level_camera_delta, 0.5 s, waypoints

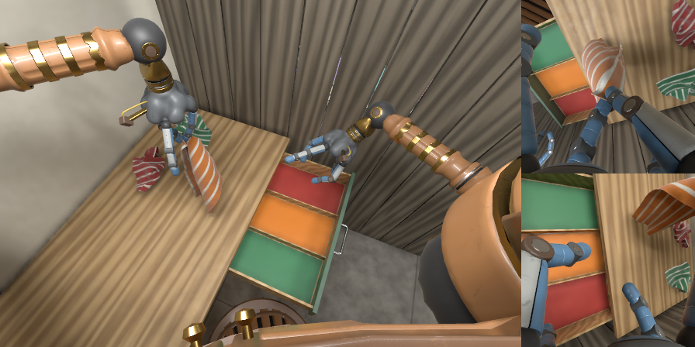R 177 760 508, -64 74 -19, -34 -5 94, 70, tips 0 -45 179, 146 0 157, 0 45 179, -146 0 158. L -229 565 489, 0 100 0, -100 0 -3, 0, tips 0 8 182, 116 0 177, -4 -7 181, -126 0 173. Base. Head -15 57. Camera 1876, 0 84 54, 100 0 0

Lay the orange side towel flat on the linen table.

R439514525488508533499t500500500i500500500m500500500r500500500 L497494499500538500501t500474485i501500500m504530480r497500498 B500500500
